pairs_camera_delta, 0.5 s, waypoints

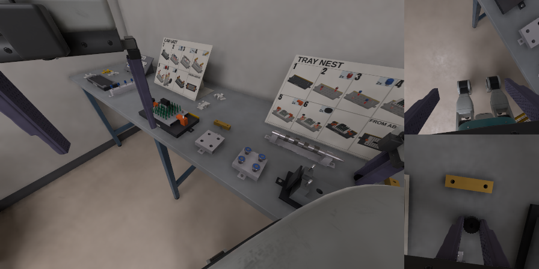R 501 138 422, 0 73 68, -62 53 -58, 30. L -159 -6 233, 0 73 68, 90 -30 32, 128. Base. Head -26 43. Camera 403, 0 -73 -68

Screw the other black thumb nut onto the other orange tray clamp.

R: position x=+1 y=-17 z=-16 rotation rx=+0.1 ry=-0.9 rz=-0.9 grip=-30 | base forward=+0 left=+0 turn_left=+0.0 | head pan=+0.2 tilt=+0.0
